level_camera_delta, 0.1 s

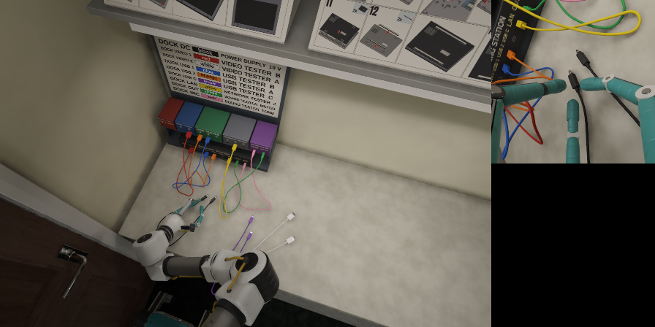R -180 1052 370, 37 61 70, -29 79 -54, 20, tips 0 -16 199, 15 8 200, -14 8 200. Base. Camera 1097, 1 88 47, 100 -1 0

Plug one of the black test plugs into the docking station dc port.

R500506507500511500501t500500500i500500501m500500500 B500500500
